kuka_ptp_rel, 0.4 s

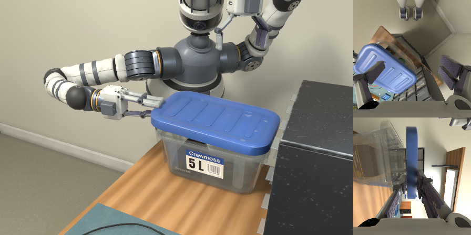R joints 144 110 64 128 -17 -36 15, 383 -250 181, 57 82 -1, 4 -1 100, 22. L joints 170 7 82 68 -39 -109 66, 343 11 313, 0 0 -100, 0 100 0, 120. Torso joints 355. Camera 1098 -434 511, -85 29 -44, 32 95 0

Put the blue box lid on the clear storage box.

R: PTP_REL {A1 -0.46, A2 0.57, A3 -0.46, A4 1.65, A5 -0.36, A6 1.35, A7 -0.19}
R: GRIP(0.0)
